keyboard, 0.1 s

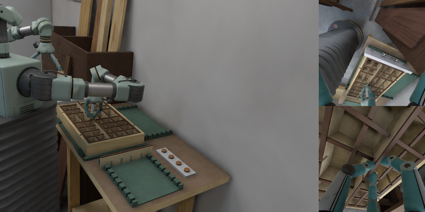R -293 631 1356, -9 100 -5, -82 -10 -56, 21, tips 0 -3 145, 22 15 147, -22 15 146. L -615 451 1578, 1 100 0, 0 0 100, 142, tips 0 109 127, 95 -55 129, -95 -55 129. Base. Camera 715, 4 37 93, 99 -11 0

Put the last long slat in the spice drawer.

R> w1 x3
